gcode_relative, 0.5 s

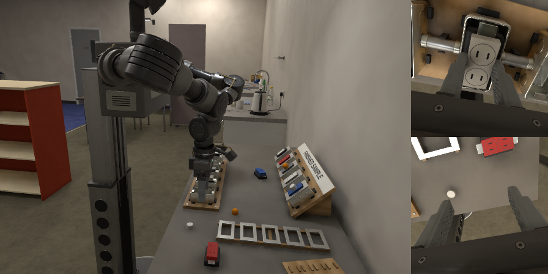R 387 -364 207, 0 0 -100, 2 -100 0, 70. L 340 24 80, 6 0 -100, 2 -100 0, 32. Base. Camera 500 -1132 619, -14 95 -29, 99 15 2

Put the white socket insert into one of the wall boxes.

T2 G91 G1 X2.6 Y-0.3 Z-4.5 A0.0 B3.5 C0.0 S21.0
